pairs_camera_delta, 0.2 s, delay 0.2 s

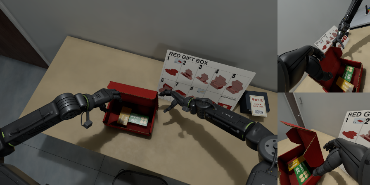R 118 49 914, -72 40 56, -21 -90 38, 72, tips 12 -4 105, 17 81 105, 3 82 105, -11 82 103, -23 82 89. L -102 50 768, 31 36 88, -73 69 -3, 50, tips 13 -8 104, 18 -71 106, 3 -71 105, -11 -71 102, -23 -72 92. Base. Camera 1027, 0 -39 -92

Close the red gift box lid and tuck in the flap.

R: position x=+0 y=+0 z=+0 grip=-1 thumb thumb_x=+1 thumb_y=+0 thumb_z=+0 index index_x=+0 index_y=+0 index_z=+0 middle middle_x=+0 middle_y=+0 middle_z=+0 ring ring_x=+0 ring_y=+0 ring_z=+0 little little_x=+0 little_y=+0 little_z=+0 | L: position x=+39 y=-37 z=-7 rotation rx=-2.2 ry=-1.9 rz=-17.0 grip=-1 thumb thumb_x=+0 thumb_y=+0 thumb_z=+0 index index_x=+0 index_y=+0 index_z=+0 ring ring_x=+0 ring_y=+0 ring_z=+0 little little_x=+0 little_y=+0 little_z=+0 | base forward=+0 left=+0 turn_left=+0.0
